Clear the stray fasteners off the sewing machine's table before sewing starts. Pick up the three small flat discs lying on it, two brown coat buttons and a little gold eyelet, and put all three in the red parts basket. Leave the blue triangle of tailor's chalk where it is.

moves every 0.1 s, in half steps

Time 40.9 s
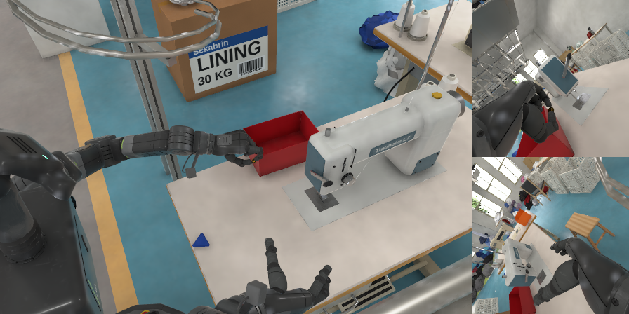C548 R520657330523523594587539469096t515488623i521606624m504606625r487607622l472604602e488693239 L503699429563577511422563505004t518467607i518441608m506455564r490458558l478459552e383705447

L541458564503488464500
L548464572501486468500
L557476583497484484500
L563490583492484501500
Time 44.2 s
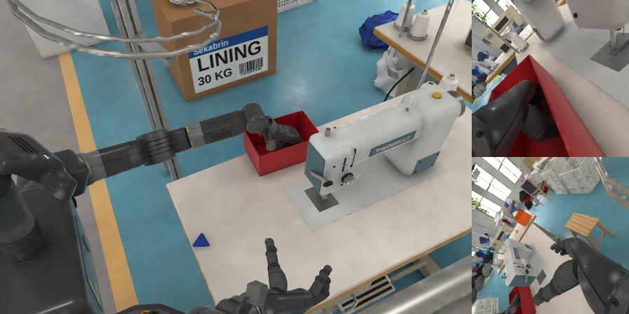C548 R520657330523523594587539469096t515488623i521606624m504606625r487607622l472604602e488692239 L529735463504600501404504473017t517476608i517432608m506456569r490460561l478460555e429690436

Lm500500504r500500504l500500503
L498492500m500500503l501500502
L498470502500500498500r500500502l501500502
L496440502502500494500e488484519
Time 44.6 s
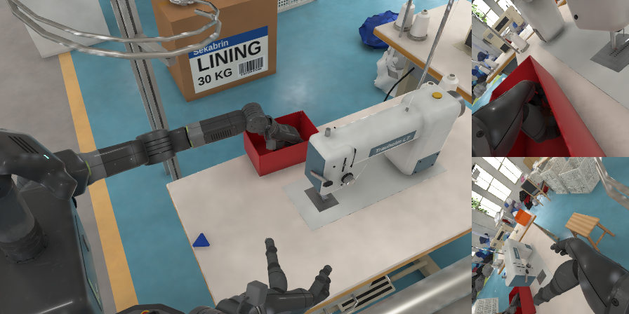C548 R520657330523523594587539469096t515488623i521606624m504606625r487607622l472604602e488692239 L529734463505600501404505473017t517475606i517430608m506456574r490460565l479461558e429690436

L492410501503500490500e480480528
L488396501503500486500e471482532
L484392497506502476500e459494533
L479400492511504469500
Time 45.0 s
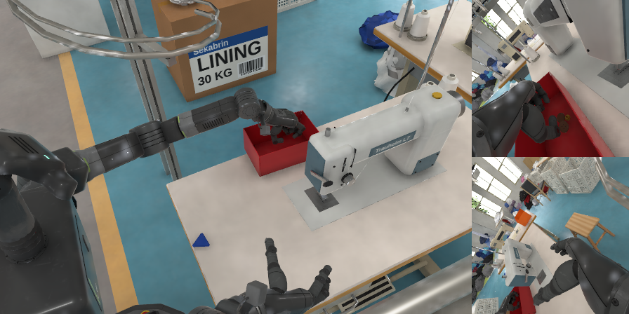C548 R520657330523523594587539469096t515488623i521606624m504606625r487607622l472604602e488693239 L528715464515599504405515473017t517475606i517430608m506456574r490460566l479461559e423687443

L471412488513504463500
L467422483513504461500
L460436477511506463500
L452442470513506463500
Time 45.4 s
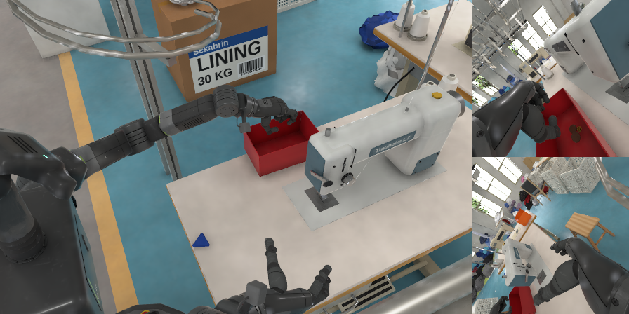C548 R520656330523523594587539469096t515488623i521606624m504606625r487607622l472604602e488692239 L523699461539591512411541478017t517475606i517430608m506456574r490460566l479461559e409692448

L441450463513506461500
L435456459515506461500
L435462457513506465500
L443466461512506471500
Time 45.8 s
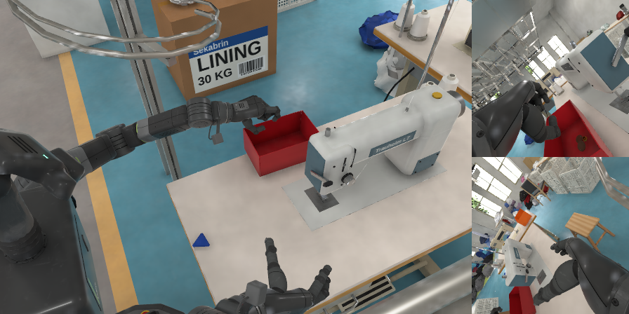C548 R520656330523523594587539469096t515488623i521606624m504606625r487607622l472604602e488692239 L512690454561577519424564487017t517475606i517430608m506456574r490460566l479461559e392698450

L454474468510504477500
L466480477508502481500
L479488486505502488500
hold
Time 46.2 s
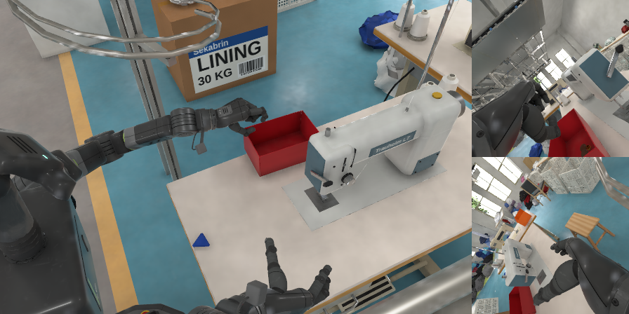C548 R520657330523523594587539469096t515488623i521606624m504606625r487607622l472604602e488693239 L506686449571567521433574492017t517475606i517430608m506456574r490460566l479461559e384702448

hold
hold
L500498500
hold
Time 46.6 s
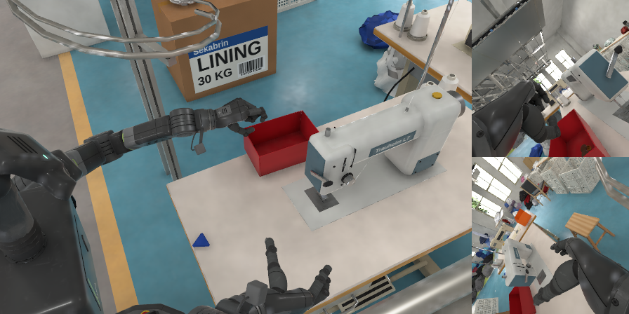C548 R520657330523524594587539469096t515488623i521606624m504606625r487607622l472604602e488693239 L506685449572567521433574493017t517475606i517430608m506456574r490460566l479461559e384702448

hold
hold
hold
hold
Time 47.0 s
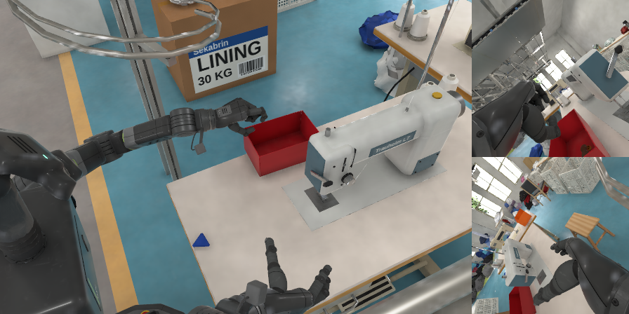C548 R520657330523523594587539469096t515488623i521606624m504606625r487607622l472604602e488693239 L506685449571567521433574493017t517475606i517430608m506456574r490460566l479461559e384702448

done
